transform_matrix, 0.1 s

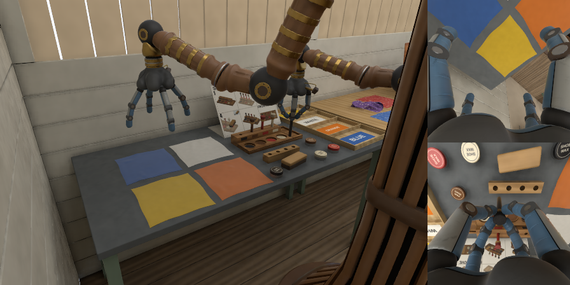R 516 -108 196, 1 0 -100, 72 70 1, 22, tips 0 -19 178, 21 0 178, 0 23 178, -20 0 178. L 558 526 298, 0 0 -100, 0 -100 0, 195, tips 0 110 179, 110 0 179, 0 -110 179, -110 0 179. Base. Camera -364 844 640, 78 -46 -42, -51 -86 -1
right matrix: -0.699 0.715 0.007 0.516 0.715 0.699 0.000 -0.108 -0.005 0.005 -1.000 0.196; gripper: 0.022; thumb: 0.000 -0.019 0.178; index: 0.021 0.000 0.178; middle: 0.000 0.023 0.178; ring: -0.020 0.000 0.178
left matrix: 1.000 0.000 -0.002 0.558 0.000 -1.000 -0.002 0.526 -0.002 0.002 -1.000 0.298; gripper: 0.195; thumb: 0.000 0.110 0.179; index: 0.110 0.000 0.179; middle: 0.000 -0.110 0.179; ring: -0.110 0.000 0.179
base: 0.000 0.000 0.000

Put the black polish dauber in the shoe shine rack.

right matrix: -0.699 0.715 0.003 0.543 0.715 0.699 0.000 -0.091 -0.002 0.002 -1.000 0.199; gripper: 0.007; thumb: 0.000 -0.010 0.174; index: 0.007 0.000 0.171; middle: 0.000 0.010 0.171; ring: -0.006 0.000 0.171
left matrix: 1.000 0.000 -0.001 0.558 0.000 -1.000 -0.001 0.526 -0.001 0.001 -1.000 0.298
